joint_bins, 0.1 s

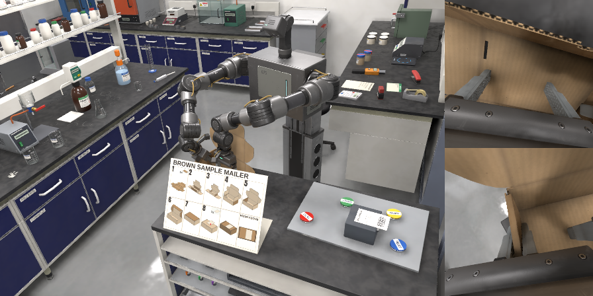R joints 93 5 -132 70 -69 49 -30, 464 -155 915, -59 1 -81, 1 100 0, 11. L joints 93 -5 -116 86 -64 4 3, 481 -11 905, 1 0 -100, 2 -100 0, 99. Torso joints 801. Base. Camera 1414 1117 1995, -53 -65 -54, -73 68 -9

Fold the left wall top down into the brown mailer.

128 128 128 128 128 128 128 26 128 128 128 128 128 128 128 230 128 128 128 128
